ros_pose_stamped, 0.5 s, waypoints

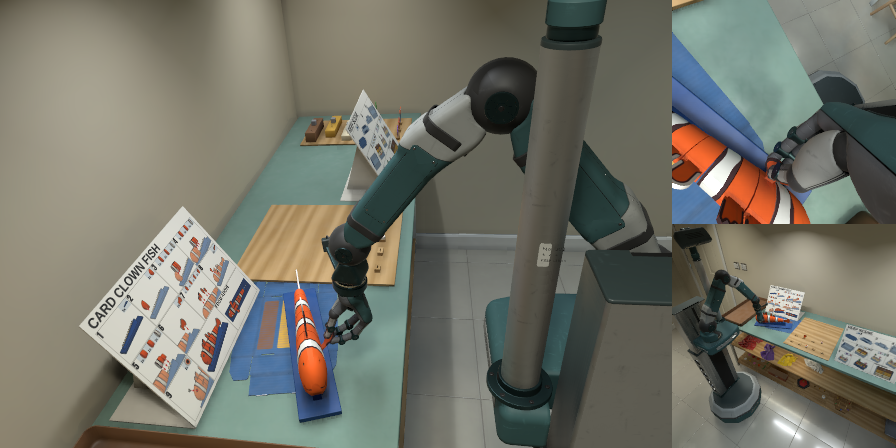R 141 495 928, -18 64 -75, 26 -71 -66, 0, tips 15 40 124, 23 53 126, 6 52 125. Base. Camera -568 303 1637, 83 19 -52, 16 -98 -9
pose: {position: {x: 0.1408, y: 0.4954, z: 0.9275}, orientation: {x: -0.923, y: -0.153, z: 0.037, w: 0.351}}
gripper: {position: 0.0000}
thumb: {thumb_x: 0.0149, thumb_y: 0.0403, thumb_z: 0.1239}
index: {index_x: 0.0230, index_y: 0.0527, index_z: 0.1256}
middle: {middle_x: 0.0057, middle_y: 0.0524, middle_z: 0.1249}
base: {forward: 0.0000, left: 0.0000, turn_left: 0.000}

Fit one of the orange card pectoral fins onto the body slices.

pose: {position: {x: 0.1397, y: 0.4989, z: 0.9236}, orientation: {x: -0.924, y: -0.149, z: 0.033, w: 0.350}}
thumb: {thumb_x: 0.0161, thumb_y: 0.0613, thumb_z: 0.1150}
index: {index_x: 0.0206, index_y: 0.0412, index_z: 0.1207}
middle: {middle_x: 0.0051, middle_y: 0.0427, middle_z: 0.1195}
base: {forward: 0.0000, left: 0.0000, turn_left: 0.001}
